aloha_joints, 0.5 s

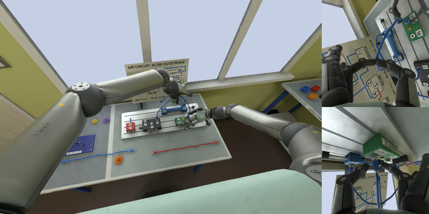R joints 36 52 -66 67 -26 18 -47, 603 -303 82, 46 59 -67, -77 64 4, 28, tips 0 -24 145, 23 102 129, 0 22 146, -23 98 133. L joints 79 -8 -99 58 -42 -22 109, 665 -223 262, 49 -38 -79, -62 49 -62, 0, tips 0 11 129, 23 -82 143, 0 -7 131, -23 -82 143. Torso joints 927. Base. Camera 131 -17 847, 61 -11 -79, -18 -98 0
[1.374, -0.147, -1.722, 1.010, -0.738, -0.384, 1.910, 0.00, 0.000, 0.011, 0.129, 0.023, -0.082, 0.143, 0.000, -0.007, 0.131, -0.023, -0.082, 0.143, 0.632, 0.909, -1.160, 1.175, -0.462, 0.318, -0.812, 0.22, 0.000, -0.024, 0.145, 0.023, 0.102, 0.129, 0.000, 0.022, 0.146, -0.023, 0.098, 0.133, 0.927, 0.000, 0.000, 0.000]

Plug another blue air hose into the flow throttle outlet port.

[1.374, -0.147, -1.722, 1.010, -0.739, -0.384, 1.911, 0.00, 0.000, 0.008, 0.127, 0.023, -0.082, 0.143, 0.000, 0.000, 0.127, -0.023, -0.082, 0.143, 0.627, 0.916, -1.158, 1.183, -0.460, 0.319, -0.811, 0.22, 0.000, -0.025, 0.145, 0.023, 0.102, 0.129, 0.000, 0.022, 0.147, -0.023, 0.102, 0.129, 0.927, 0.000, 0.000, 0.000]
